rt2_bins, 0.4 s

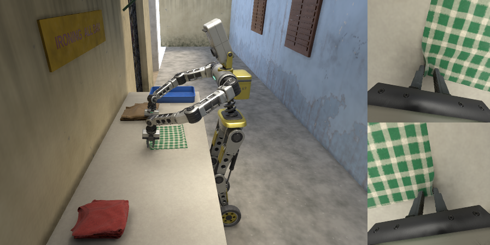R 570 -124 25, 10 18 -98, 99 1 11, 24. L 566 181 25, 10 -17 -98, -99 -1 -10, 24. Base. Camera 467 1630 923, -8 -89 -45, -100 9 -1

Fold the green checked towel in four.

0 143 127 143 128 128 128 199 142 128 143 128 128 128 199 128 128 128
